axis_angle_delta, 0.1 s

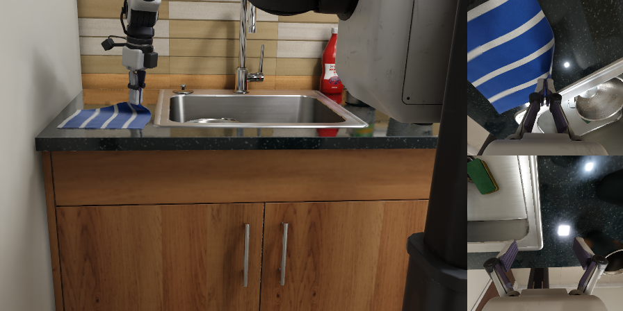R 660 -97 259, 0 0 -100, 0 -100 0, 96. L 697 496 216, 13 10 -99, 85 -53 6, 2. Camera -614 392 469, 95 -11 -30, -11 -99 3

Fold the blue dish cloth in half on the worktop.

right position: 0.0 0.0 0.0; rotation: 0.45 -0.88 0.14 0.1
left position: -2.8 1.1 0.8; rotation: -0.21 -0.14 0.97 9.8; gripper: 0.0
